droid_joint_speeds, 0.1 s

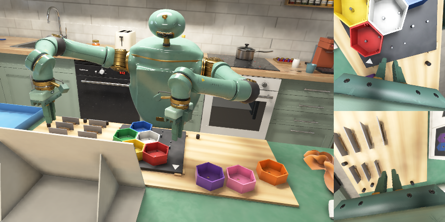R joints 133 53 -118 86 -106 105 -95, 567 -361 116, 0 1 -100, 100 0 0, 14. L joints 103 27 -78 93 134 -127 -8, 544 111 94, 0 0 -100, -87 49 0, 18. Torso joints 207. Base. Camera 1271 144 531, -90 -9 -42, -13 99 6

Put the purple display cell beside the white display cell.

[0.00, 0.00, 0.00, 0.00, 0.00, 0.00, 0.00, 0.87, 0.11, 0.16, -0.20, -0.50, -0.10, 0.23, 0.68, 0.84, 0.000, 0.000, 0.000, 0.00]
